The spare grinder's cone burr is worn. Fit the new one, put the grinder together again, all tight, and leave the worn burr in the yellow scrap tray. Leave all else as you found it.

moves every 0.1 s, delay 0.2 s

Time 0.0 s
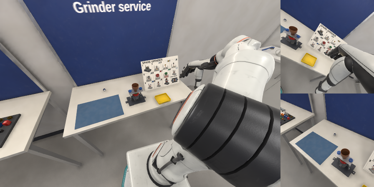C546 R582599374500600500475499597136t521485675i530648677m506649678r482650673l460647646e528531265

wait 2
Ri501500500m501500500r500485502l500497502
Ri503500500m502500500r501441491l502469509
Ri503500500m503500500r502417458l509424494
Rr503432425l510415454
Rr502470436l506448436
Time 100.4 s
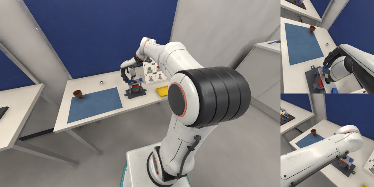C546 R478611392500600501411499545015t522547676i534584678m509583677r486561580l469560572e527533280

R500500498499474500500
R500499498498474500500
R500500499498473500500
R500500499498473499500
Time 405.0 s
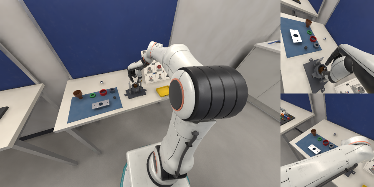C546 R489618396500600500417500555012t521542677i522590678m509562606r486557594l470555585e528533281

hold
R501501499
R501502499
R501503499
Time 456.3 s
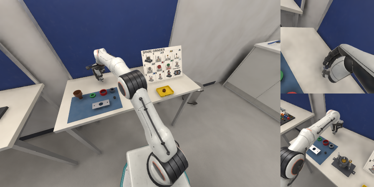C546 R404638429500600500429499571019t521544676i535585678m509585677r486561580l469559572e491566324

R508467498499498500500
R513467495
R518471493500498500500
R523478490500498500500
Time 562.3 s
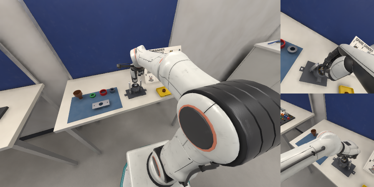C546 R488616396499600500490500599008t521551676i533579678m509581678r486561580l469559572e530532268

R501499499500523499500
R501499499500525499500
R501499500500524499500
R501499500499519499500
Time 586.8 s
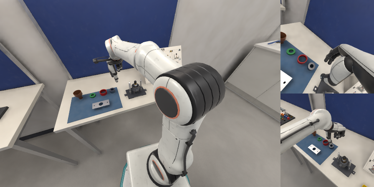C546 R450608398500600500458500591052t521530677i534604678m509603678r486557594l470556585e521534282

R485530500501503501500t500497500i500503500m500503500
R489532501501502500500t500498500
R494529501
R499525500
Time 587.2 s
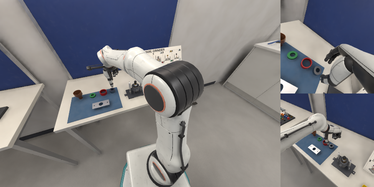C546 R439621398500600500464500593060t521526677i534607678m509608678r486557594l470556585e515535287

R502518499
R502512499
R502505499
hold
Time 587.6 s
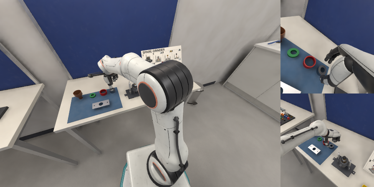C546 R437631399500600500465500594063t521524677i534609678m509609678r486557594l470556585e513537291

hold
hold
hold
hold
hold
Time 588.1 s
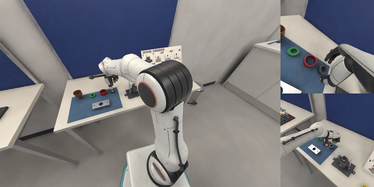C546 R437634399500600500465500594063t521524677i534609678m509609678r486557594l470556585e513537291

R501498500
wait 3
R501501499
R501503499i500499500
R501506500
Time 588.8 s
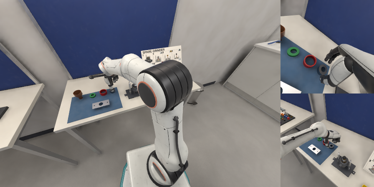C546 R437634399500600500465499594063t521524677i534609678m509609678r486557594l470556585e513537291

R501507500t500501500m500499500
R501508500
R501508500i500499500
R501507500t500501500
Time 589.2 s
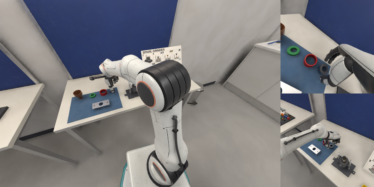C546 R437637399500600500465500594062t521524677i534608678m509609678r486557594l470556585e512537291

R501506500
R501504500
R501503500
hold
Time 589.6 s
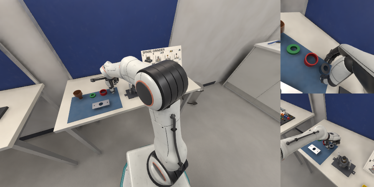C546 R437640399500600500465500594061t521525677i534607678m509608678r486557594l470556585e511537293

hold
hold
Rt500505500i500494500m500494500
hold
Rt500505500i500493500m500494500
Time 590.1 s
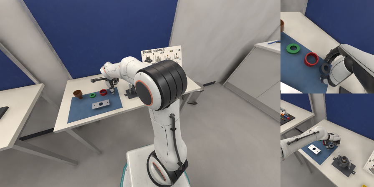C546 R437641399500600500465500594061t521525677i534607678m509608678r486557594l470556585e511538293

Rt500504500i500493500m500494500
Rt500504500i500493500m500494500
Rt500499500i500493500m500494500
Ri500493500m500494500
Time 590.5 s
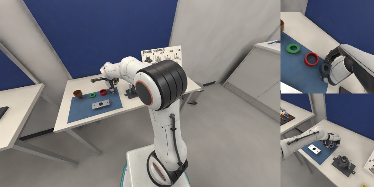C546 R437641399500600500465500594046t522531677i534597679m509599678r486557594l470556585e511538293

Ri500498499m500494499
Rm500494499
Rt500508499i499495499m500498499
Rt501517497i499490498m499495498r500500496l500500497
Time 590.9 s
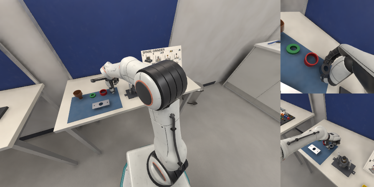C546 R437641399500600500465499594043t521528677i534592679m509593678r486557594l470556585e511538293

Rt501522496i499489498m499492497l501500496
Rt501520496r500500496
R501496499t502521496i498489497m500491497r500500496l501501496
R501491499i498488497r500500496
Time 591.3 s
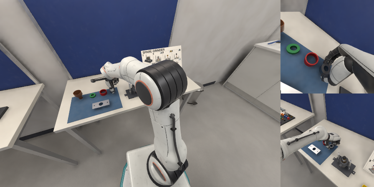C546 R437641399500600500465499594039t521531677i534591678m509592678r486557590l470556581e511538293

R500484499t502521496r500501496l500501497
R500477499t503524495i498487496m499490496r500501496l500501497
R502471499t503526494i498486496m499489496r500501496l500501497
R504468499t503528493r500501496l500501497
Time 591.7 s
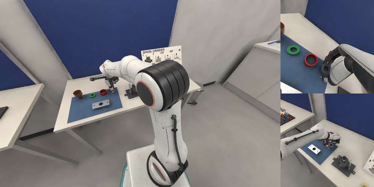C546 R437638399500600501465499594039t521531677i534591679m509592678r486557586l470557578e512537292

R506467499l500501497
R508467499r499502498
R509466499i497485495m500488495r499502498l500501498
R510466499
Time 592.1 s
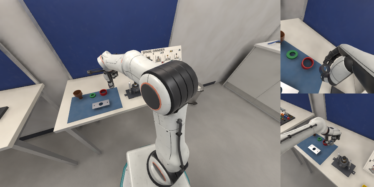C546 R439624399500600501465499594039t521531677i535591679m509592678r486558581l469559573e514536289

R510468498
R510469498
R513471498
R518472498
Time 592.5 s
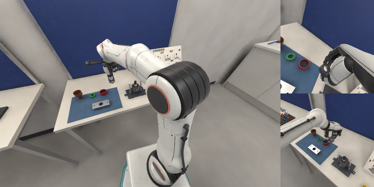C546 R442610399500600501465499594039t521531677i534591678m509592678r486560580l469559572e518534285

R523478498
R528487498
R532494499
R533496499
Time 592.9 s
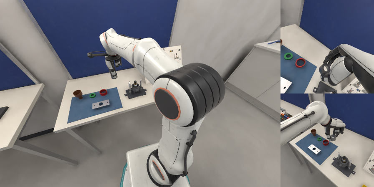C546 R450600398500600501465499594039t521531677i534591678m509592678r486560580l469559572e521533281

R532497498
R532497497
R532497497
R533498497
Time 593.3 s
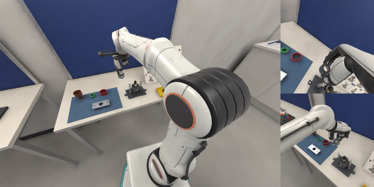C546 R464599398499600501465499594039t521531677i534591678m509592678r486560580l469559572e525532276

R533499497
R533499497
R531500498
R529506499
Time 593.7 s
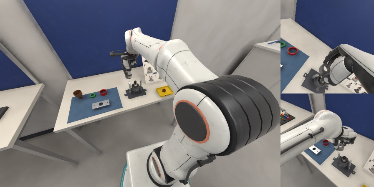C546 R476599397499600501465499594039t521531677i534591678m509592678r486560580l469559572e529532270

R522513499
R511519499
R503518499
R501513499
